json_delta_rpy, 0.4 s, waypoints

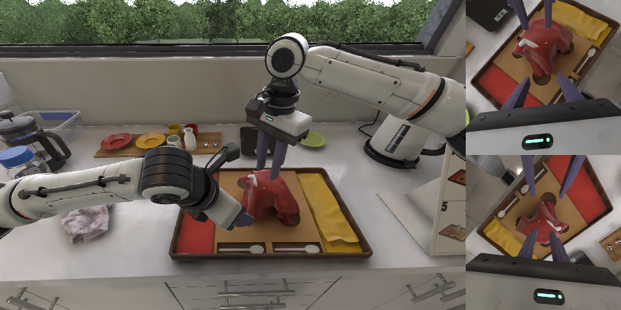R 490 -111 148, 0 0 -100, 79 61 0, 34. L 421 -28 78, 35 -38 -85, -74 -67 0, 72. Base. Head -3 39. Camera 156 -5 470, 78 -4 -63, -5 -100 0

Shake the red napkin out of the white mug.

{"right": {"position": {"x": 0.1, "y": 2.0, "z": -8.0}}, "left": {"position": {"x": 14.2, "y": -15.8, "z": -20.0}, "rotation": {"roll": -0.1, "pitch": 0.0, "yaw": -1.2}}, "base": {"forward": 0.0, "left": 0.1, "turn_left": 0.0}}
